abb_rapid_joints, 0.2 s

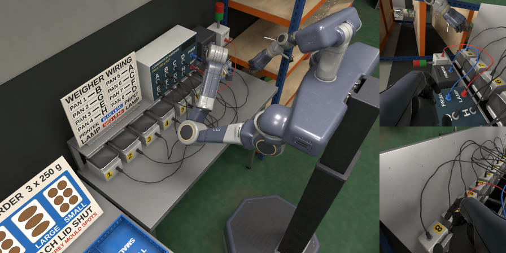R joints 79 102 -128 88 -26 25 25, 497 -448 130, 71 -29 -64, 0 91 -42, 31, tips 15 15 111, 15 79 112, 6 43 74, -10 40 66, -22 40 59. L joints 10 70 -47 97 49 -80 -41, 541 -51 367, 71 0 -70, -1 100 0, 28, tips 16 -17 108, 16 -77 109, 7 -44 74, -10 -40 66, -21 -39 59. Torso joints 590. Base. Camera -145 917 1236, 42 -53 -74, -79 -62 -1
T_ROB_R: MoveAbsJ [79.3,101.6,-127.7,87.5,-25.5,25.4,25.2], vmax, fine, tool0;
T_ROB_R: g_MoveTo 31.4;
T_ROB_R: Set_thumb [15.2,14.9,110.5];
T_ROB_R: Set_index [15.4,79.4,111.8];
T_ROB_R: Set_middle [6.3,43.2,74.4];
T_ROB_R: Set_ring [-10.1,40.2,66.0];
T_ROB_R: Set_little [-21.9,39.6,59.1];
T_ROB_L: MoveAbsJ [10.1,70.1,-47.1,97.4,48.9,-80.2,-40.9], vmax, fine, tool0;
T_ROB_L: g_MoveTo 28.3;
T_ROB_L: Set_thumb [16.1,-17.0,107.5];
T_ROB_L: Set_index [16.1,-76.8,108.5];
T_ROB_L: Set_middle [6.5,-43.8,73.8];
T_ROB_L: Set_ring [-9.9,-40.2,65.8];
T_ROB_L: Set_little [-21.4,-39.1,59.3];
Set_torso [589.9];
Set_base [0.0,0.0,0.0];

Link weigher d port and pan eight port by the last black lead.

T_ROB_R: MoveAbsJ [81.2,100.4,-125.1,88.2,-31.4,26.7,29.4], vmax, fine, tool0;
T_ROB_R: g_MoveTo 39.5;
T_ROB_R: Set_thumb [14.3,8.8,115.7];
T_ROB_R: Set_index [15.4,84.4,116.8];
T_ROB_R: Set_middle [6.3,43.2,74.5];
T_ROB_R: Set_ring [-10.1,40.2,65.8];
T_ROB_R: Set_little [-21.5,39.6,58.6];
T_ROB_L: MoveAbsJ [9.9,70.3,-47.0,97.7,49.0,-80.7,-40.4], vmax, fine, tool0;
T_ROB_L: g_MoveTo 32.3;
T_ROB_L: Set_thumb [15.6,-14.3,108.4];
T_ROB_L: Set_index [16.0,-78.9,108.7];
T_ROB_L: Set_middle [6.5,-43.8,73.9];
T_ROB_L: Set_ring [-9.9,-40.3,66.0];
T_ROB_L: Set_little [-21.1,-39.1,59.3];
